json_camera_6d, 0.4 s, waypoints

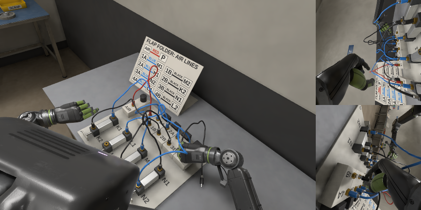R 102 186 846, -25 -15 96, -96 15 -22, 2, tips 17 34 124, 18 57 126, 7 45 63, -10 43 56, -22 42 51. L -271 21 829, 54 -27 80, -82 3 57, 17, tips 15 -24 125, 15 -70 125, 7 -44 74, -10 -40 66, -21 -39 59. Base. Camera 826, 6 -70 -71
{"right": {"position": [0.102, 0.186, 0.846], "rotation": [0.112, 0.977, 0.180, -0.963, 0.151, -0.224], "gripper": 0.002, "thumb": [0.017, 0.034, 0.124], "index": [0.018, 0.057, 0.126], "middle": [0.007, 0.045, 0.063], "ring": [-0.010, 0.043, 0.056], "little": [-0.022, 0.042, 0.051]}, "left": {"position": [-0.271, 0.021, 0.829], "rotation": [0.175, 0.961, 0.213, -0.825, 0.025, 0.565], "gripper": 0.017, "thumb": [0.015, -0.024, 0.125], "index": [0.015, -0.070, 0.125], "middle": [0.007, -0.044, 0.074], "ring": [-0.010, -0.040, 0.066], "little": [-0.021, -0.039, 0.059]}, "base": [0.000, 0.000, 0.000]}

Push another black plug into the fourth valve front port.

{"right": {"position": [0.099, 0.185, 0.849], "rotation": [0.115, 0.976, 0.187, -0.963, 0.155, -0.220], "gripper": 0.000, "thumb": [0.016, 0.047, 0.119], "index": [0.019, 0.043, 0.120], "middle": [0.007, 0.045, 0.063], "ring": [-0.011, 0.042, 0.056], "little": [-0.021, 0.041, 0.051]}, "left": {"position": [-0.271, 0.022, 0.829], "rotation": [0.175, 0.961, 0.213, -0.825, 0.025, 0.565], "gripper": 0.017, "thumb": [0.015, -0.024, 0.125], "index": [0.015, -0.070, 0.125], "middle": [0.007, -0.044, 0.074], "ring": [-0.010, -0.040, 0.066], "little": [-0.021, -0.039, 0.059]}, "base": [0.000, 0.000, 0.000]}
